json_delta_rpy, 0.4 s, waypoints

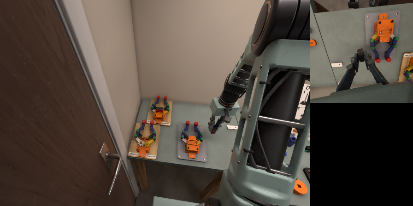R 469 -89 904, 0 0 -100, -18 98 0, 19. Base. Camera -1 146 1537, 68 10 -73, 14 -99 0

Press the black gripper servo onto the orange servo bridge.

{"arm": {"position": {"x": -25.1, "y": 33.8, "z": 1.2}, "rotation": {"roll": 0.2, "pitch": 0.1, "yaw": 27.3}, "grip": 0.06}, "base": {"forward": 0.0, "left": -0.1, "turn_left": 0.0}}
